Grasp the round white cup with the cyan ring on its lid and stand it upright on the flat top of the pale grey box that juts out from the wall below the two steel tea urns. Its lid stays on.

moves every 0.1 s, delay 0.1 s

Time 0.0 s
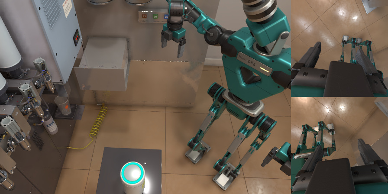C549 R529675473500600500432500574094e537642543 L610690328500600500433500574094e679658329

hold
Re497504499
Re492511497
Re490514496
R499503498499500500500e491514495
R497511491497499502500e494511497
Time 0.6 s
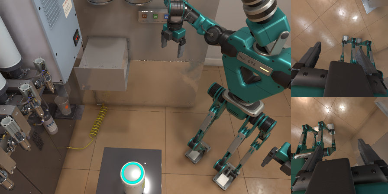C549 R529675473500600500432500574094e534646542 L610690328500600500433500574094e679658329

R494520483494497504500e498507500
R491529473491496506500e496509499
R488535465488496508500e489521494
R486537460487495509500e482537487
R486534456487494509500e479545482
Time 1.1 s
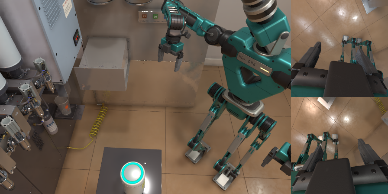C549 R524690460490598484428504569094e530653540 L610690328500600500433500574094e679659329

R486531455487495509500
R485529453486495509500
R485528452486495509500
R484525451487495509500
R484522450487495509500
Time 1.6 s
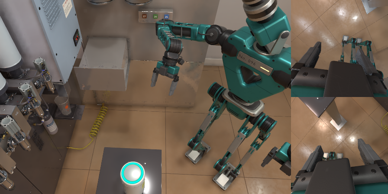C549 R516707435478589459420508560094e522678528 L610690328500600500433500574094e680658329

R483520449487495509500
R483519449486495509500
R483517449486495509500
R484515448487495509500
R483513447487495509500
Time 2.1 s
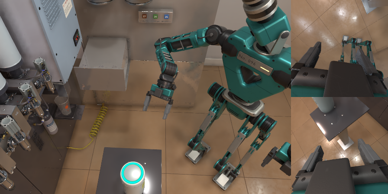C549 R507717407470572437414508550094e522698513 L610690328500600500433500574094e680658329

R483512448487495509500
R483510448486495509500
R483508447486495509500e508521466
R483508448487495508500e507518464
R484507449487495508500
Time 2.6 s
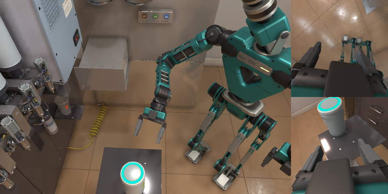C549 R498723377467548419408504539094e525710495 L610690328500600500433500574094e680658329

R486504454488496508500
R489502466492497506500
R492501479495499504500
R496501491497500502500
hold
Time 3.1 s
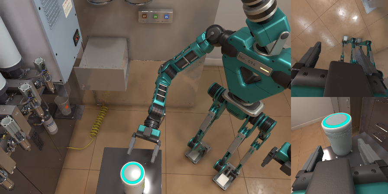C549 R492725358468531411406500534094e527713479 L610690328500600500433500574094e679659329

hold
hold
hold
R497504493
R495507485
R493509478e496491479
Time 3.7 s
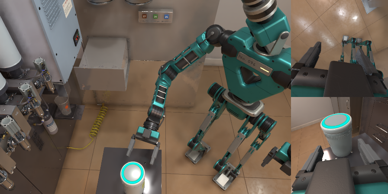C549 R491726356468531411406500534094e528714478 L610690328500600500433500574094e679659329

R492511476
R492509478
R493507481
R494505484
R495505486
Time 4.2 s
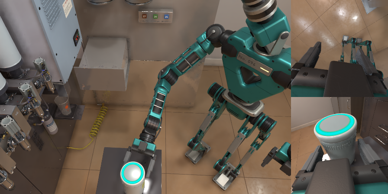C549 R487731344468531410406500534094e527709465 L610690328500600500433500574094e679658329

R496505487e496487484
R495504487e496486485
R496504488e500490485
R497504491e501492487
R498501495e501495492
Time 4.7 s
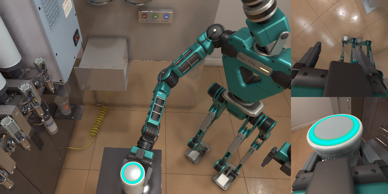C549 R485733337468531410406500534094e526703456 L610690328500600500433500574094e679659329

R499501499e500499497
Re500500499
R500500500500500500481
hold
hold
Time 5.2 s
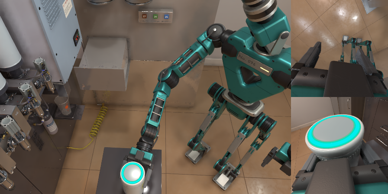C549 R484734337468531410406500534094e526702454 L610690328500600500433500574094e679658329

hold
R500499500
R500492500
R500484500
R500479499
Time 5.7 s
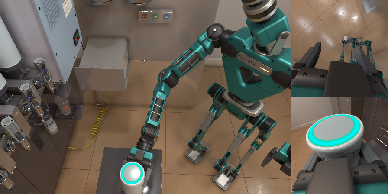C549 R484732337468531411406500534091e526702454 L609690328500600500433500574094e679658329

R500482500
R500490500
R500496500
hold
hold
R498495508500501500500
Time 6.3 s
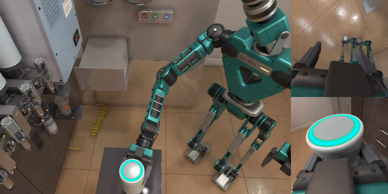C549 R484726337468531411406500534091e524700456 L610690328500600500433500574094e679658329

R495491518500503500500
R491486530499505500500e499516528
R489482538499507500500e499517534
R487482545500509500500
R486482549500509500500
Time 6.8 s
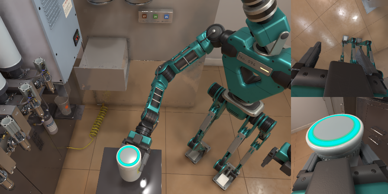C549 R480720351460531414409500542091e523705467 L610690328500600500433500574094e679658329

R486484551499509500500
R485487551499509501500e503507539
R485490551500509501500e511513535
R485492552500509500500e517517532
R485495553500510500500e519517530
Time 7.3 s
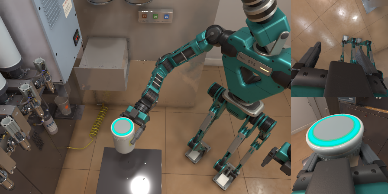C549 R472713380445531422418500557091e524710489 L609690328500600500433500574094e679658329

R485497553500510500500e519513530
R485499553499510500500e518509531
R486499553499509500500e517505532
R485500554500509500500e515500533
R485500554500509500500e514496533
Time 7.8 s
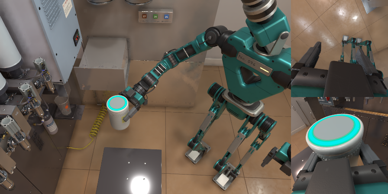C549 R465711409432531433430500571091e534716507 L609690328500600500433500574094e679659329

R486500554500510500500e514494533
R486500553500510500500e514492532
R485500554500509501500e515491530
R485500554500509501500
R486500554500510500500
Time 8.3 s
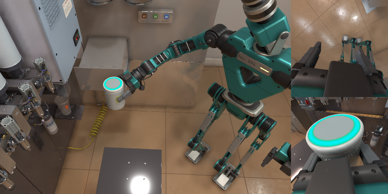C549 R457712439422531446443500582091e542712525 L610690328500600500433500574094e679659329

R486500554500510500500
R485500555500510500500
R485500555500510500500
R486500555500510500500e516495514
R486500555500510500500e515496512
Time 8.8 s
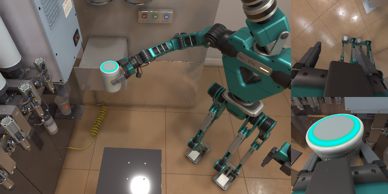C549 R449711469413531461459500591091e551707537 L610690328500600500433500574094e679659329

R486500555500510500500e513495511
R486500555500509500500e511493510
R487500554500509500500e510493509
R487499554500510500500
R487499554500510500500
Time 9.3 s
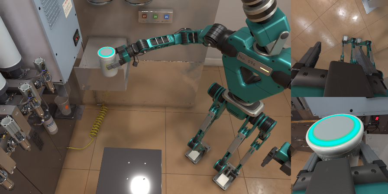C549 R442712499408531477476500597091e558703544 L609690328500600500433500574094e679658329

R487499554500509501500
R487499554500509501500
R487499554500510500500
R487500554500510500500
R488503552501509500500
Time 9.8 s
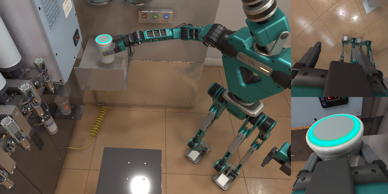C549 R434712530405531494494500600091e559697548 L610690328500600500433500574094e679658329

R491513542501508500500
R494521529500506500500
R497523515
R500518505
R501512500
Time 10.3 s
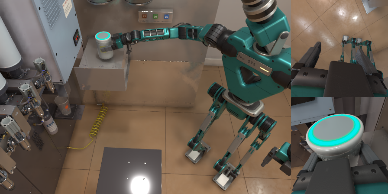C549 R430721547405531504504500600091e556696547 L609690328500600500433500574094e679658329

R501508499
R500505499
R500504500
R500504500
hold
hold
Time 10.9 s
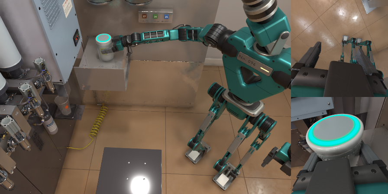C549 R431724547405531504504500600091e556698546 L610690328500600500433500574094e679658329

R500505500500501500514
hold
R506505500500500499500
R516503499
R528497499
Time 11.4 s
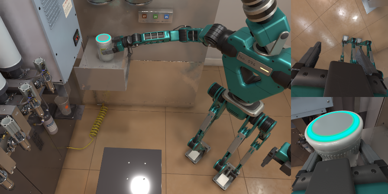C549 R433725546405531504504500600094e557700546 L609690328500600500433500574094e679658329

R541495499
R548494499
R549493498
R541495498
R528497499
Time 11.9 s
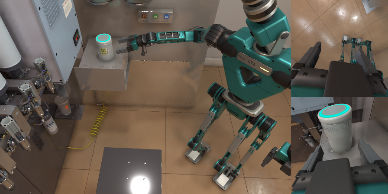C549 R456722545405531505505499600094e579703548 L610690328500600500433500574094e679658329

R516499499
hold
R501500500
hold
hold
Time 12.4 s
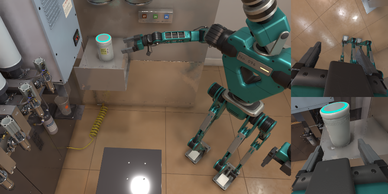C549 R462721545405531504505499600094e587703548 L610690328500600500433500574094e679658329

hold
hold
hold
hold
hold
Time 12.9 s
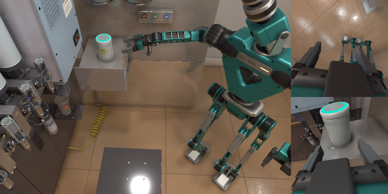C549 R462721545405531504505500600094e587703548 L610690328500600500433500574094e679658329

done
